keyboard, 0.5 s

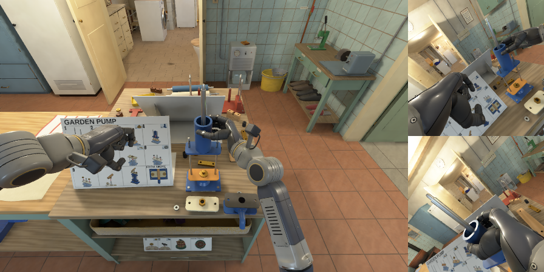R -1 392 462, -92 13 36, 36 -1 93, 51, tips 15 20 124, 21 86 125, 4 87 125, -12 87 122, -28 82 109. L -206 388 341, 18 95 25, -26 29 -92, 20, tips 17 -23 106, 17 -72 108, 6 -43 74, -10 -40 66, -21 -39 60. Base. Head 0 43. Camera 717, 0 68 73, 100 0 0

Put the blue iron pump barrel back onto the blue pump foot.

R> d1 f68 k1 x15 thumb 1 0 -1 index 0 0 1 ring 0 1 0
